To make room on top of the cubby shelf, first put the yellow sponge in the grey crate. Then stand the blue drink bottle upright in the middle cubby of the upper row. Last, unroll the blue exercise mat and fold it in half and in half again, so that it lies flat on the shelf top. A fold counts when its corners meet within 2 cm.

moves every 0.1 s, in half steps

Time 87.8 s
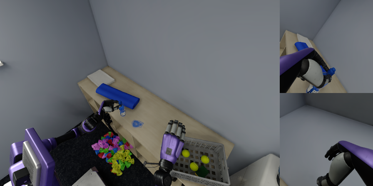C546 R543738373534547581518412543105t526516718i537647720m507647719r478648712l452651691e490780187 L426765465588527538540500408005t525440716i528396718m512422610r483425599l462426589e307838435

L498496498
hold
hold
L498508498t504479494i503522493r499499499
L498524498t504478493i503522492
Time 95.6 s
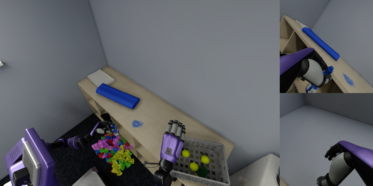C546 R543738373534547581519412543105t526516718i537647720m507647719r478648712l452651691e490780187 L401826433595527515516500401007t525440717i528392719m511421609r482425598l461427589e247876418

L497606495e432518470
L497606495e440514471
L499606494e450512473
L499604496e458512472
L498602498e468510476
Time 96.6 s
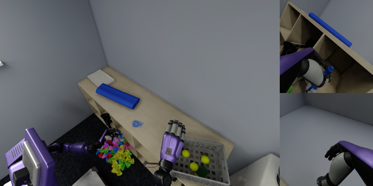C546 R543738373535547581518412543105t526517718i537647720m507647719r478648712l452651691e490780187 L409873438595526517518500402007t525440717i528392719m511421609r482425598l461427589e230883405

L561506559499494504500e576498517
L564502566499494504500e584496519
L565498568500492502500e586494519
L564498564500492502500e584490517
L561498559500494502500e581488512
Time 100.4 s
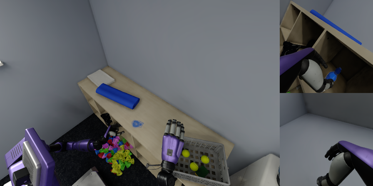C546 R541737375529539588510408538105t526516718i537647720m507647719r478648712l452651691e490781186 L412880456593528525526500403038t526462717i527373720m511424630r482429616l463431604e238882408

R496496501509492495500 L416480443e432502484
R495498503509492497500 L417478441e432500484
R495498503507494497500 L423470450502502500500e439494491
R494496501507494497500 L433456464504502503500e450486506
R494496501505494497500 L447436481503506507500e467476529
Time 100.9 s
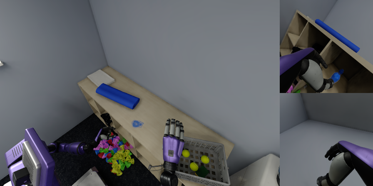C546 R540735376523531592503405531105t526517718i537647720m507647719r478648712l452651691e490781187 L391872443592531524525501403038t526462717i527373720m511424630r482429616l463431604e219881405

R496500501504496499500 L460422497502508511500e481466552
R496500501504496501500 L471404513502508513500e498458571
R496500499502498500500 L478392523504510515500e512450583
L479386527505512517500e521442589
R496498499500500500500 L481386529505512517500e525436592
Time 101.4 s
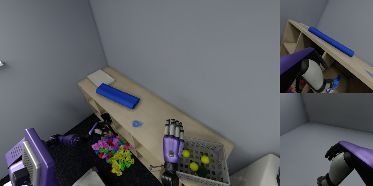C546 R540736376522529593502404529105t526516718i537647720m507647719r478648712l452651691e490781187 L384849447589542518518505402038t526462717i527373720m511424630r482429616l463431604e217870422

L481386529505510517500e531432589
L481384529505510519500e536428585
L481384529505510517500e539424582
L481384529505510517500e539420578
L482386531505512517500e538418572
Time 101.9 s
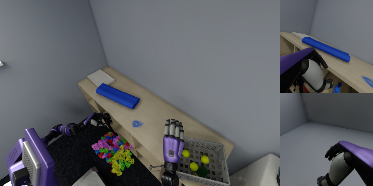C546 R540736376522529593502404529105t526516718i537647720m507647719r478648712l452651691e490781187 L378818455581557511506510401038t526462717i527373720m511424630r482429616l463431604e226850445

L482386533505512519500e535416567
L482398544505512519500e527416557
L484410556505512519500e516418549
L487428573504512521500e505424541
L491440590506512523500e498428534
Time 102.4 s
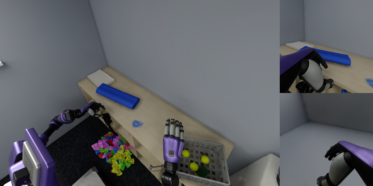C546 R540736376522529593502404529105t526516718i537647720m507647719r478648712l452651691e490781187 L374796470568573504492512401038t526462717i527373720m511424630r482429616l463431604e231826461

L493450598506514523500
L494456605506514523500
L493462608506512521500
L493464608508512522500
L494464606509510520500
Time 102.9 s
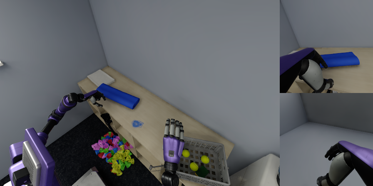C546 R540735376522529593502404529105t526516718i537647720m507647719r478648712l452651691e490781187 L371787498546589496473510404038t526462717i527373720m511424630r482429616l463431604e234807468

L496462607511510520500
L496468607511508520500
L498474605511508520500
L499482601511506516500
L497490597512504514500
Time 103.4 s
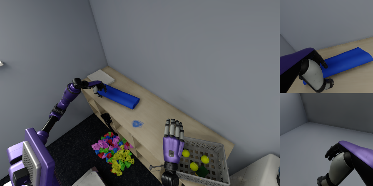C546 R540735376522529593502404529105t526516718i537647720m507647719r478648712l452651691e490781187 L369781523526596493459505409038t526462717i527373720m511424630r482429616l463431604e246791472

L498502593512504512500
L498510593512504510500
L499516591512502510500e533482500
L499518589513502508500
L500516585513502508500
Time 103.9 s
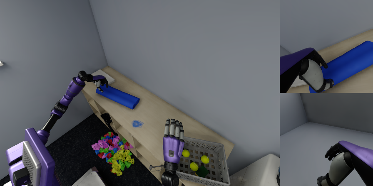C546 R540735376522529593502404529105t526516718i537647720m507647719r478648712l452651691e490781187 L368785550509599494450499413038t526462717i527373720m511424630r482429616l463431604e256780473

L500518585512502510500
L499516579513502508500
L499512565513502506500
L496508546513500504500
L497506532512498502500
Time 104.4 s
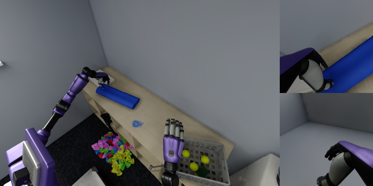C546 R540735376522529593502404529105t526516718i537647720m507647719r478648712l452651691e490781187 L367788568500600496446496416038t526462717i527373720m511424630r482429616l463431604e267771472

L497504518
hold
hold
hold
L500498500502500500500
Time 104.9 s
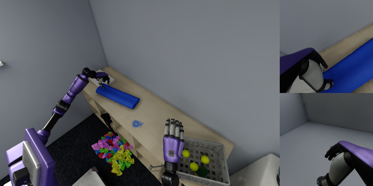C546 R539735376521529593502404529105t526516718i537647720m507647719r478648712l452651691e490781187 L367789570500600500447500415038t526462717i527373720m511424630r482429616l463431604e266773472

hold
hold
L499498496
hold
hold
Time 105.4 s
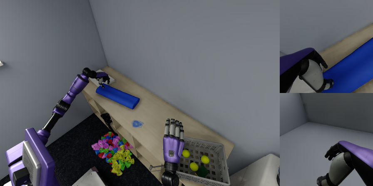C546 R539735376521529593502404529105t526516718i537647720m507647719r478648712l452651691e490781187 L367789570500600500447500415038t526462717i527373720m511424630r482429616l463431604e267772472

hold
Lt500502501i500496500m500500502
Lt500520502i501483500m499496519r500500505l501501502
Lt496545499i504449493m496463558r498491543l502502527
Lt496564490i502434485m494413571r494437582l496474568
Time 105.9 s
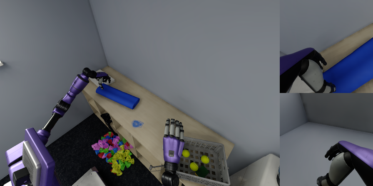C546 R539735376521529593502404529105t526516718i537647720m507647719r478648712l452651691e490781187 L367789570500600500447500415098t524495719i529337717m508405675r481427646l464435622e267772472

Lt502558484i509445483m498389548r490379572l489406573
Lt503534486r499387533l485369528
Lt501515491i506489495m502464498l493404492
R496498497 Lt500505496m500480495r504476493l499456478
Lr500486495l501486489
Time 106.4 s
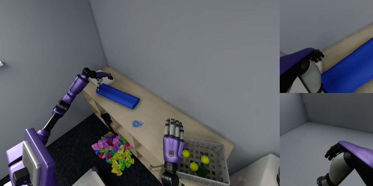C546 R539735376521529593502404529105t526516718i537647720m507647719r478648712l452651691e490781187 L367789570500600500447500415168t526543701i537294702m507298703r479299698l451301666e266773472

hold
R496498499 Ll500497498
R494496499501498504500 Lm500499500
R492494499503496509500 Lr500499500
R492490497504496513500
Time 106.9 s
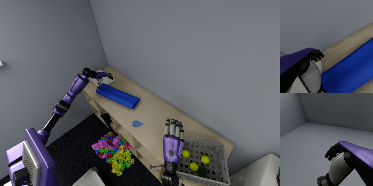C546 R539735376519529594505404528105t526516718i537647720m507647719r478648712l452651691e490781187 L367789570500600500447500415168t526543701i537294702m507293702r478292696l451297664e267772472

R490490496505494517500
R488488498506492521500
R486484498508492524500
R484484497508490526500
R484480497509488530500
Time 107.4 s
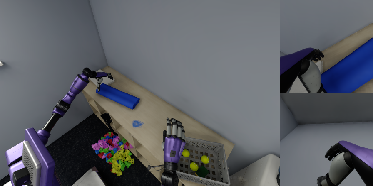C546 R535731376504525597526406524105t526516718i537647720m507647719r478648712l452651691e490781187 L367789570500600500447500415168t525543701i537294702m507293702r478292696l451297664e267772472

R487476496510488534500
R485476495510486536500
R485472493512484539500
R485468491513484541500
R485468491515482545500
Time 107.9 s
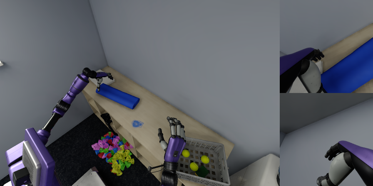C546 R530723375481512597557420521105t526516718i537647720m507647719r478648712l452651691e490781188 L367789570500600500447500415168t525543701i537294702m507293702r478292696l451297664e267772472

R488468490514482549500
R490464490515480551500
R490462488515478553500e506494521
R494460487517476554500e507486519
R497458483519476556500e506496521
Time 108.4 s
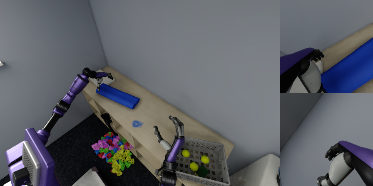C546 R527711371461483590585455528105t526516718i537647720m507647719r478648712l452651691e491781188 L367789570500600500447500415168t525543701i537294702m507293702r478292696l451297664e267772472

R503462484516476560500e506502521
R507460483518476562500e506506523
R509462483518474562500e506506523
R513464482519472564500
R519468483519472566500
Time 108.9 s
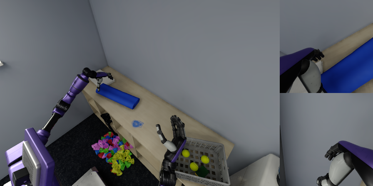C546 R532699366462443573587505549105t526516718i537647720m507647719r478648712l452651691e491781189 L367789570500600500447500415168t525543701i537294702m507293702r478292696l451297664e267772472

R525476484519472568500
R527476482521470569500
R529484487521470569500
R532490489521470569500
R530492491521468569500
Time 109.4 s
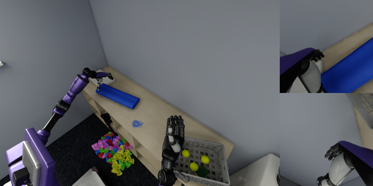C546 R542693361490416553555540573105t526516718i537647720m507647719r478648712l452651691e491781190 L368789570500600500447500415168t525543701i537294702m507293702r478292696l451297664e267772472

R532502493520468570500
R531508495520470570500
R526510500521468569500
R522516504521468569500e507518530
R519522505521468569500e506516525
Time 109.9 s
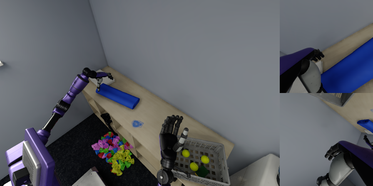C546 R554697361537416540496542591105t526516718i537647720m507647719r478648712l452651691e491781191 L367789570500600500447500415168t525543701i537294702m507293702r478292696l451297664e267772472

R513522506521468567500e506514525
R508524512521468567500
R504528513521470567500
R499534516519470566500
R495534515517470564500
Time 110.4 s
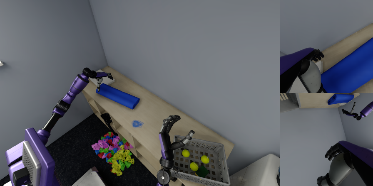C546 R559708364573447543451504587105t526516718i537647720m507647719r478648712l452651691e491782192 L367789570500600500447500415168t525543701i537294702m507293702r478292696l451297664e267772472

R491534515517472564500
R489536516515474564500
R485538518516474562500
R483534515516476558500
R481536515514478557500
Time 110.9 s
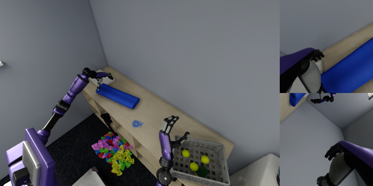C546 R556722371580493560445452568105t526516718i537647720m507647719r478648712l452651691e491783192 L367789570500600500447500415168t525543701i537294702m507293702r478292696l451297664e267772472

R477532514513480555500
R473526514511480553500e504498513
R474524512512482551500e504496513
R474520510512482547500e505500519
R474518510511484544500e505502519
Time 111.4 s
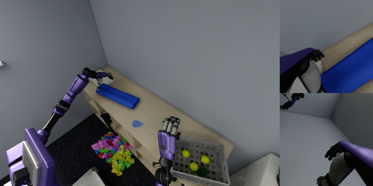C546 R548732376563522575467421552105t526516718i537647720m507647719r478648712l452651691e491783191 L367789570500600500447500415168t525543701i537294702m507293702r478292696l451297664e267772472

R474514508509486542500e505504519
R475512506507486540500
R475510506508486536500
R477506504508490534500
R479508504507490532500
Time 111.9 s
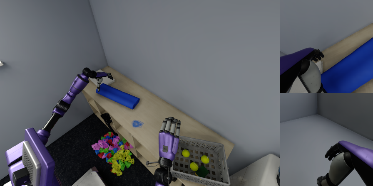C546 R541736379542536583494410543105t526516718i537647720m507647719r478648712l452651691e491783191 L367789570500600500447500415168t525543701i537294702m507293702r478292696l451297664e267772472

R481504503506492525500
R484502501504494521500
R484502501505494519500
R487502502503494517500
R490500500502496513500
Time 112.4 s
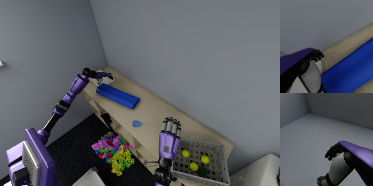C546 R537738380529540587508409540105t526516718i537647720m507647719r478648712l452651691e491784191 L367789570500600500447500415168t525543701i537294702m507293702r478292696l451297664e267772472

R492498499503498509500e504488511
R492500499501498504500e505494517
R496498497
L498498498
hold
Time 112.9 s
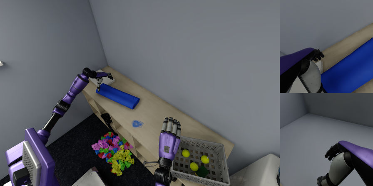C546 R536738380526541587512409539105t526516718i537647720m507647719r478648712l452651691e491783191 L367789570500600500447500415168t525543701i537294702m507293702r478292696l451297664e267772472

hold
hold
Rt500496500i500506499m500502500
Rt499479499i500524495m500515498r500508500l500503499
Rt496462494i500536491m500532494r500521498l499516495
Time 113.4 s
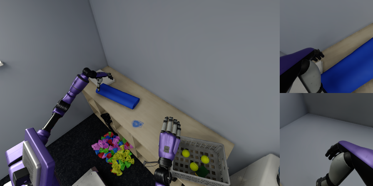C546 R536738380526541587512409539131t525503718i537664717m507657718r478653713l452653691e491783191 L367789570500600500447500415168t525543701i537294702m507293702r478292696l451297664e267772472

Rt499454488i500548484m500549486r500542491l501527489
Rt506463486i500534487m500536488r501546486l500540479
Rt506478490i500520491r501531489l501532480
Rt499490494m500511495r500517492
Rt497497497r500508496l499510491
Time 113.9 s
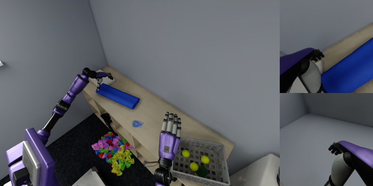C546 R536738380526540588511409539168t527457702i537706701m507704704r478705698l452699666e491783191 L367789570500600500447500415168t525543701i537294702m507293702r478292696l451297664e267772472

Lt501497501i500503503m500503503r500503503l500506505
R493500503498502502500l499504497 L498504498t501494503i500505505m500505505r500506505l500508506
R488504508493502503500 L498512498i500506505r500506505
R480510521487504504500 L498530500t500496503i500507505m500506505r500506505
R474514532483508507500 L498544500t500499501m500505504r500505503
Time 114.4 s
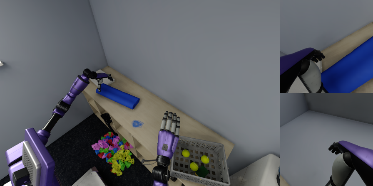C546 R533740383527547584515412545168t526457701i537706701m507707702r478708696l451704662e492780193 L367793570500600500447500415168t526537705i537301708m507299708r478299702l453311674e266775472

R466522545476512508500 L498558500t500499500m500504503r500503502
R459526552470512509500 L498568500t500497502e507534497
R459522550472512509500 L498570500t500498500i500502500m500502500e507536495
R465518541477510506500 L498568500t500501500i501500500m500501500e511536494
R475514526483506503500 L498562498t500499501i500499500e513532494
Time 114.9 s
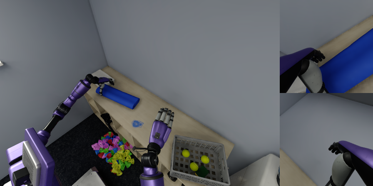C546 R525749394529569567529427562168t526457701i537706701m507707702r478708696l451704662e495773209 L368812570500600501447501415168t526535705i537304709m507303710r478301704l453311674e260786472

R483510517489504502500 L498554498t500497501i500501500e515526494
L498536500t500493502i500504501m500502500
R494498501 L498522498t500499500i500499500m500499500
L499508496t500502500m500499500
hold
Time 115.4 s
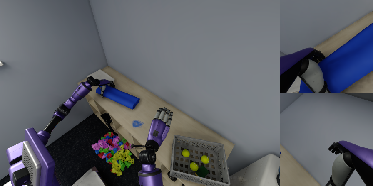C546 R523750396530571564530429564168t526457701i537706701m507707702r478708696l451704662e496771214 L368820570500600500447500415168t526532707i537303709m507303710r478301704l453311674e258791472

R498498498
Lt500499501i500504502m500502502r500503502l498506504
Lt500490507i500512508m500511507r500511507l499516510
Lt500488508i500513508m500512508r500512508l499515509
Lt501488507i500515507m500513506r500512506l500510505
